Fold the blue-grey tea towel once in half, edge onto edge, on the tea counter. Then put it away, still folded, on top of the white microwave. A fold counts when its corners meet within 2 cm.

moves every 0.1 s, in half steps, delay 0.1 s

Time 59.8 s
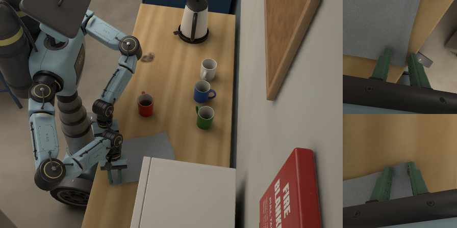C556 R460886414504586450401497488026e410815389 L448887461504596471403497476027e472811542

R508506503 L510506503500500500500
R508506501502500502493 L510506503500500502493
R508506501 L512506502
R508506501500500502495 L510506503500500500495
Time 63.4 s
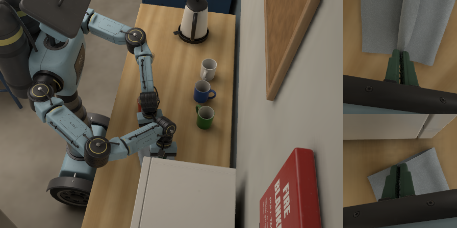C556 R509876426495589456401491493004e449814413 L497877472506599484402502478004e478808552

hold
R512512502501500496500 L513512504
R525522505505498489500 L525524509
R531528504504496487500 L532528510
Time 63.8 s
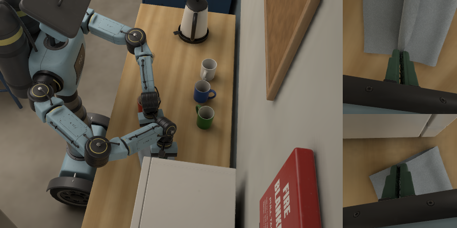C556 R511878427497590457401493493004e449815413 L499878473506599484402502478004e478808552

R531526504504498487500 L531526508
R529520506503498490500 L529520508500500500500
R527514504 L525516509
R517508504 L517508504
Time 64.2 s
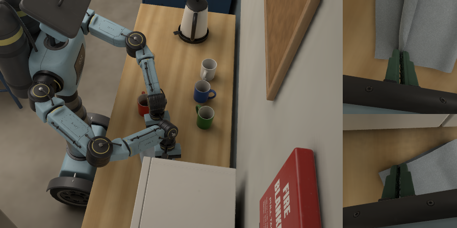C556 R518883428505591459400501491004e450818415 L506883475505599484402502478004e477813552

R504502501500500498512 L506502501500500500512
R500500498 L500500500
R502500500
hold
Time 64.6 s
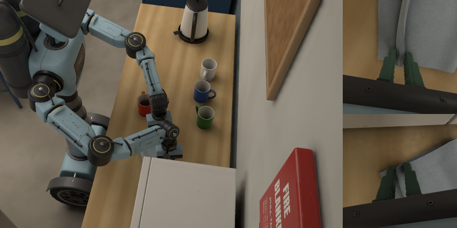C556 R519883428506591459400502491016e451818416 L507884475505599484402502478016e477814552

R500500502500500500514 L502500500500500500514
R502500500 L502500500
R508498501 L507498503
R522488501 L521488507
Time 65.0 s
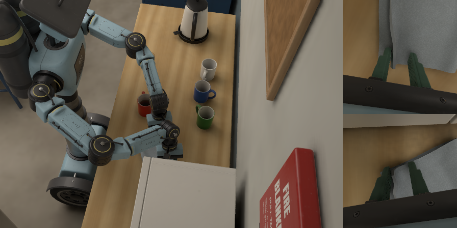C556 R520883428506591459400502491030e452818417 L508884475505599484402502478030e477814552

R534482497 L534482511
R538496495 L534496513
R536516495 L530516512
R526528498 L523528509
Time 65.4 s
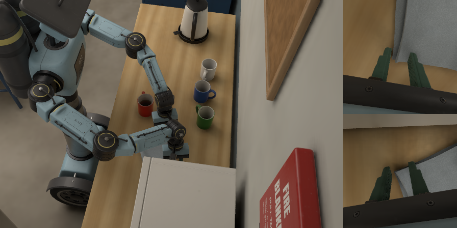C556 R527882427505591459400502491030e455818422 L515883478505599484402501478030e477814551

R516528502 L515528504
R506516501 L506518501502500500500
hold
R502504500
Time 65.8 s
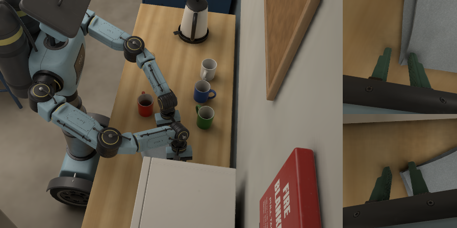C556 R530886428506591459400502491030e458821426 L517887479505599484402501478030e475817549

L502506502
R500500500500498500506 L503500504
R495474507500490500500 L501474510
R488448516498476498508 L501446520e522460541
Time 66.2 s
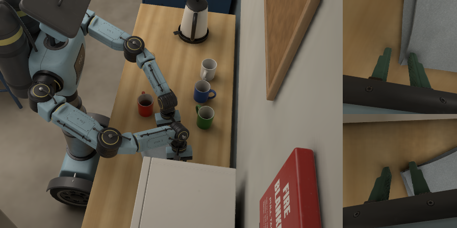C556 R530886428506591459401502489036e458820426 L517886479505599485402501478030e475817549

R478444531493454497500e473464451 L496428545e536444568
R466458545490434497500e466468446 L492428570500502500500e534446594
R461474554488424498500e460478447 L494438588e532454609
R459488556489422495500e459488451 L494448598e520456614
